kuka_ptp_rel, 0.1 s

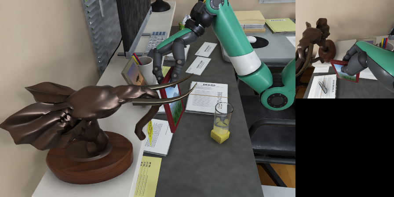R joints -79 23 123 30 -110 39, 26 552 442, -63 -1 -77, 22 96 -19, 7, tips 22 43 154, 30 70 155, 6 71 155. Camera -570 486 844, 77 18 -61, 16 -98 -8

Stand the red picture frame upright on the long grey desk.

PTP_REL {A1 0.76, A2 -1.53, A3 1.33, A4 0.68, A5 0.01, A6 -0.40}
GRIP(0.0)
